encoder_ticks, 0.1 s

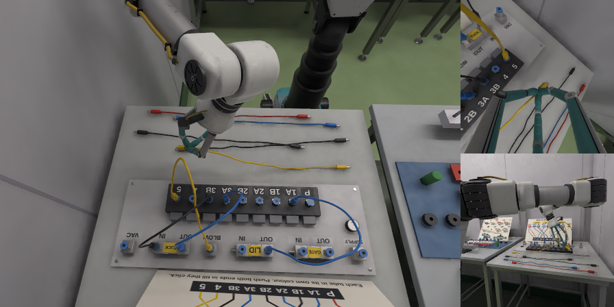R joints 105 72 -100 105 -110 104 25, 474 -479 101, 0 -45 -89, -100 -8 5, 0, tips 0 -5 200, 3 3 200, -4 5 201. Torso joints 304. Base. Camera 762 -381 654, -43 0 -90, 3 100 -1
3244,2867,905,3243,796,3226,2329,0,0,-5,200,3,3,200,-4,5,201,304,0,0,2048

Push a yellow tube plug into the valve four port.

3253,2928,936,3245,837,3180,2357,7,0,7,195,-10,-6,194,10,-6,194,304,0,0,2048
